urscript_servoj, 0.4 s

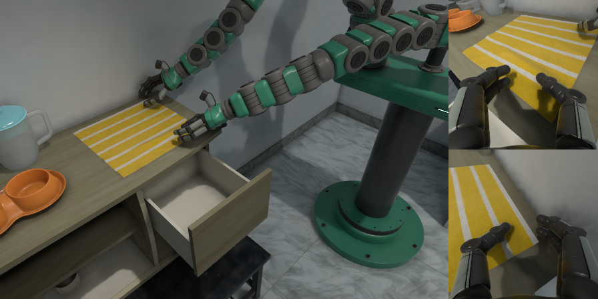R joints 6 17 29 21 2 -7 38, 757 -675 825, 70 -47 -53, -46 -87 17, 42, tips 0 -30 146, 12 29 147, -12 29 147. L joints -77 30 27 4 57 9 11, 799 -422 826, 59 -66 -47, -79 -59 -18, 42, tips 0 30 145, 12 -29 147, -12 -29 147. Camera 1279 233 1407, -55 -55 -64, -70 72 -2
servoj([0.1005, 0.2942, 0.5023, 0.3601, 0.0289, -0.1179, 0.6676]) # right
rq_move(171) # right
set_thumb([0.000, -0.030, 0.146]) # right
set_index([0.012, 0.029, 0.147]) # right
set_middle([-0.012, 0.029, 0.147]) # right
servoj([-1.3454, 0.5184, 0.4771, 0.0689, 0.9925, 0.1551, 0.1992]) # left
rq_move(170) # left
set_thumb([0.000, 0.030, 0.145]) # left
set_index([0.012, -0.029, 0.147]) # left
set_middle([-0.012, -0.029, 0.147]) # left

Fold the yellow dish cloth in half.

servoj([0.0748, 0.3009, 0.5226, 0.3539, -0.0214, -0.1176, 0.7001]) # right
rq_move(170) # right
set_thumb([0.000, -0.030, 0.145]) # right
set_index([0.012, 0.029, 0.146]) # right
set_middle([-0.012, 0.029, 0.146]) # right
servoj([-1.3599, 0.5325, 0.4851, 0.0619, 1.0274, 0.1586, 0.1957]) # left
rq_move(169) # left
set_index([0.012, -0.029, 0.146]) # left
set_middle([-0.012, -0.029, 0.146]) # left
